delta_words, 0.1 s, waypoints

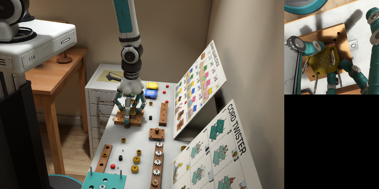R -34 614 974, -3 100 8, 98 1 22, 48, tips 0 -34 146, 89 -29 145, 14 20 146, -22 29 146, -89 -29 145. Base. Camera 658, 1 49 87, 100 -3 0

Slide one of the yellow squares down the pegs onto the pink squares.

R down 1 close 15t500507498i501500500m499498498r505493498l499500500 B501500500
